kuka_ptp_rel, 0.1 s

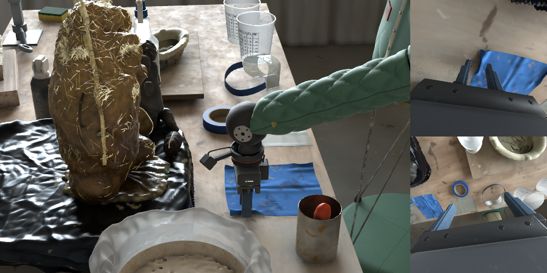R joints 114 20 -87 95 113 -98 77, 703 80 352, 0 0 -100, 0 -100 0, 110. L joints -22 113 2 108 106 -63 19, 631 621 25, 0 -2 -100, 0 -100 2, 34. Torso joints 519. Camera 761 1794 911, -3 -86 -52, -100 5 -1

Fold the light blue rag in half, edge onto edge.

L: PTP_REL {A1 -0.41, A2 -0.06, A3 0.17, A4 -0.09, A5 -0.08, A6 0.17, A7 -0.26}
